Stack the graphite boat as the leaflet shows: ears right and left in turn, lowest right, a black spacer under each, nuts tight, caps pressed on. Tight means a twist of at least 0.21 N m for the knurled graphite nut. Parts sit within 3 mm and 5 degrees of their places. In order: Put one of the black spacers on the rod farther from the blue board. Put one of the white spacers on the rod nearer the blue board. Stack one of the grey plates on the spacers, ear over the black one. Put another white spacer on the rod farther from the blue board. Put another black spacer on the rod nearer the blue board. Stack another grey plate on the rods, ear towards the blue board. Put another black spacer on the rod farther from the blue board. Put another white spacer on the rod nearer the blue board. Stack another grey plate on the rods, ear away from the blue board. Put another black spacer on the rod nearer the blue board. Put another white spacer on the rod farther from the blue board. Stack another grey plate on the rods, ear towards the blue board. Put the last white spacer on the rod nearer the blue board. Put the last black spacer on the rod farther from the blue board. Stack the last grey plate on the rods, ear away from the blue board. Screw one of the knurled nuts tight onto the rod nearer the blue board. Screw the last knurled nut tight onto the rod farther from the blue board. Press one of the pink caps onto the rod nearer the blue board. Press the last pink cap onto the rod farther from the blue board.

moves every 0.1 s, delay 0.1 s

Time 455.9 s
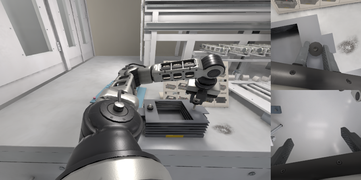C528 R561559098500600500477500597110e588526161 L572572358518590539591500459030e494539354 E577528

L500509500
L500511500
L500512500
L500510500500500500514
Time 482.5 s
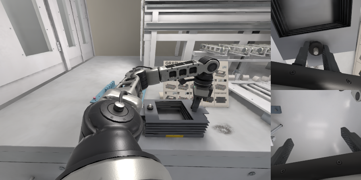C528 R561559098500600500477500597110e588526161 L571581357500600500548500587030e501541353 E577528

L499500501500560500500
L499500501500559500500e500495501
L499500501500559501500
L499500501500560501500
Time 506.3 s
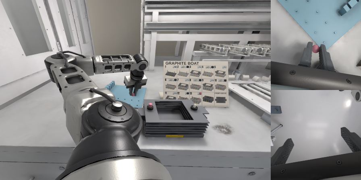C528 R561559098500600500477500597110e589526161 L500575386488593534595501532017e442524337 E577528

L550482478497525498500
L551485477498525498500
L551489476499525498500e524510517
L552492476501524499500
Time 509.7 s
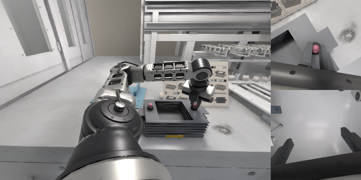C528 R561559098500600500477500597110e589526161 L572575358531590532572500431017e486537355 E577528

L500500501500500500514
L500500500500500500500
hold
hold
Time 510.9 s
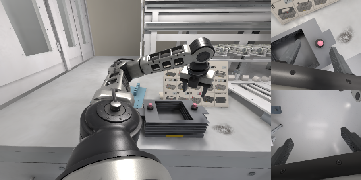C528 R561559098500600500477500597110e588526161 L564557358528589537580500440076e484534354 E577528

L458480497504483498500
L467485498503487499500
L477490498502491499500
L488495499501495499500
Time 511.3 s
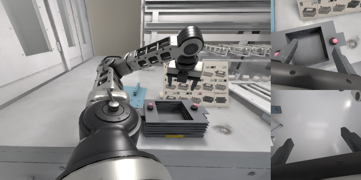C528 R561559098500600500477500597110e589526161 L548550356522586547591500458080e474532353 E577528

L496498500500498500500
hold
hold
hold
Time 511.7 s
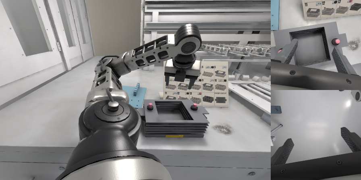C528 R561559098500600500477500597110e588526161 L546549356521585548592500461080e473531353 E577528

hold
hold
hold
hold
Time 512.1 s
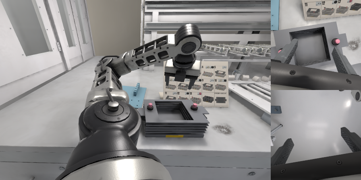C528 R561559098500600500477500597110e588526161 L546549356520585548592500461080e473531353 E577528

hold
hold
hold
hold
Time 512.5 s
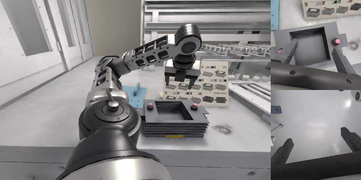C528 R561559098500600500477500597110e588526161 L546549356520585548592500461080e473531353 E577528

done
